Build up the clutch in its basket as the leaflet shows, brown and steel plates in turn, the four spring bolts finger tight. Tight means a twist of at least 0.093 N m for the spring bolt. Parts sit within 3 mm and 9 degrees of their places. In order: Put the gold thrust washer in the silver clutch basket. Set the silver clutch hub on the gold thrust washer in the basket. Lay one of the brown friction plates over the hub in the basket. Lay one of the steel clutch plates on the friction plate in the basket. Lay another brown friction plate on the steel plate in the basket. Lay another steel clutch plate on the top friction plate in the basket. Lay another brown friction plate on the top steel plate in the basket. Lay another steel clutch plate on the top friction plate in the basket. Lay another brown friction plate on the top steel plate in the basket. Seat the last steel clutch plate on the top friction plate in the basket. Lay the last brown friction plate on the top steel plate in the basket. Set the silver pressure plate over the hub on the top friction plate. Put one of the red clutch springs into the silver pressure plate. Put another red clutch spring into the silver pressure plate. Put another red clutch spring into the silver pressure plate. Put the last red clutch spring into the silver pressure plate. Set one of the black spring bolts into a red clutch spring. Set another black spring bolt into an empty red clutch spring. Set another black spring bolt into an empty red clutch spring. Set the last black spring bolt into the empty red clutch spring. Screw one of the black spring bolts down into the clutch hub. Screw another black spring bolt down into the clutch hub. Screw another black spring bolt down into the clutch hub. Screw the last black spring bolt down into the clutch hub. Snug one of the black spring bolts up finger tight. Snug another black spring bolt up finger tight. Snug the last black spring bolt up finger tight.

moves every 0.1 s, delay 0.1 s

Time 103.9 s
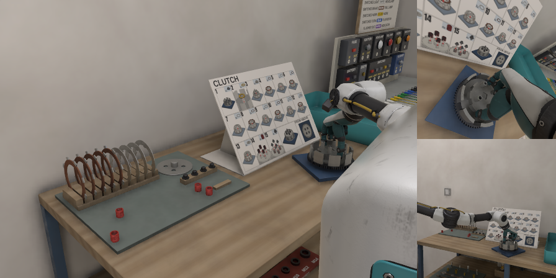C522 R597619508498600500476499597047t513503624i513585625m506545563r490543556l478542551e603567403

R500497496
hold
hold
hold
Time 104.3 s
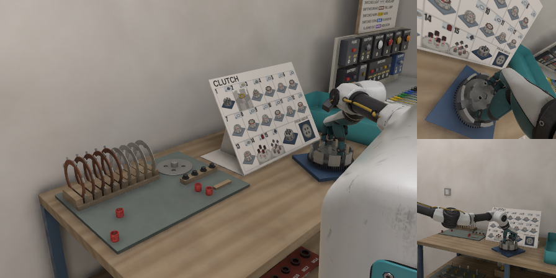C522 R597619508498600500476499597047t513503624i513585625m506545563r490543556l478542551e603567403

R500498497t503537495i505466493
Rt501516500i502485499
Rt500499500i499501500
R499498496t500497500i499503500
Rt500496500i499504500
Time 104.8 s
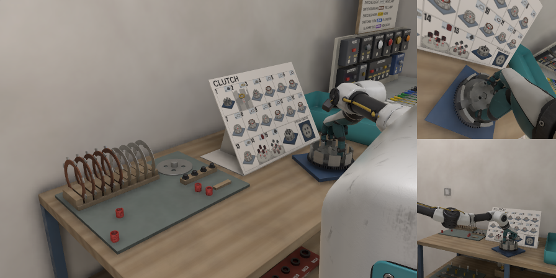C522 R597619508499600500476499597049t514502624i514586625m506545563r490543556l478542551e602567403

Rt500497500
Rt500499500i500502500
Rt500501500i500503500m500499504r500499504l500499503
Rt501502500i501503500m500498507r500499503
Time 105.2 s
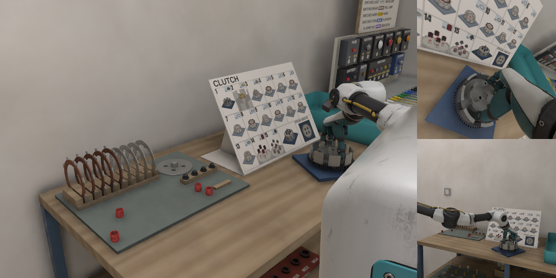C522 R597619508498600500476499597055t513498624i513590626m506545563r490543556l478542551e603567403

Rm500498507r500498506l501498506
Rt501501500i501501500m500500506r500499504l500499503
Rm500500504l500500503
Rr500500502l500500502
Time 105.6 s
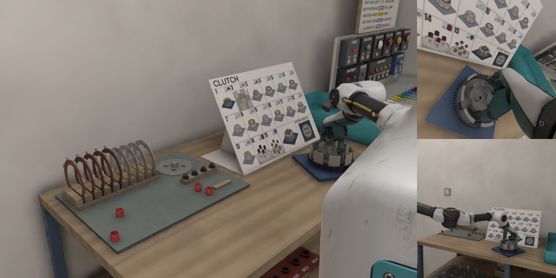C522 R597619508498600500476499597054t514500624i515593626m506543572r490541562l478540556e603567403

Rr500500502
R499498497r500500502
Rr500500502
Rl501499501
hold
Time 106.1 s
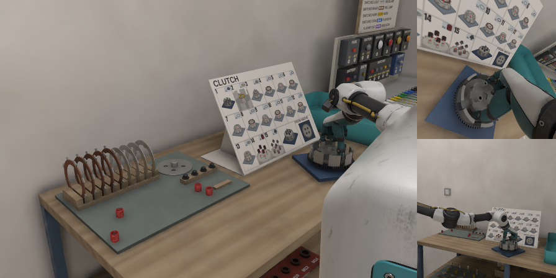C522 R597619508499600500476499597054t514499624i515593626m506543573r490541565l478540558e602567403

Rt501501500
hold
R500494497
R500487496
R500480496
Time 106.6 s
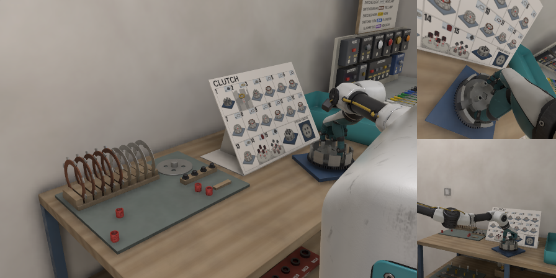C522 R597619508498600500476499597053t515500624i515593626m506543573r490540565l479539559e602567404

R500475496
R500474496m500500501
R500478496
R500484496
